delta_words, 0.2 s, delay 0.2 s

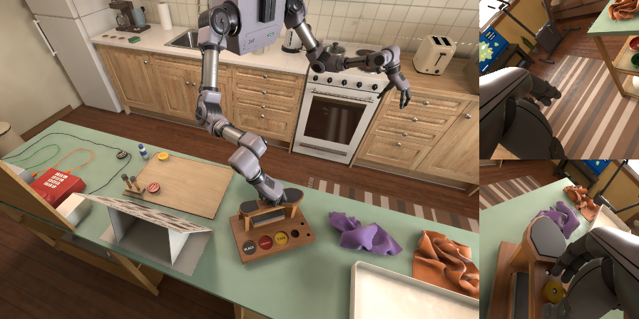R 104 720 486, -2 100 0, 98 2 -22, 36, tips 15 21 124, 23 72 125, 5 72 125, -11 40 65, -27 38 60. L 750 636 1009, 0 100 0, -66 0 75, 96, tips 15 12 123, 26 -105 124, 5 -106 125, -16 -106 122, -40 -102 103. Base. Camera 892, -1 72 69, 100 1 0

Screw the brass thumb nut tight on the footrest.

R down 6 tipaway 1 ccw 29 tipright 1 open 1t500501500i500500500m500500500r500500500l500500500 L right 0 B500500500
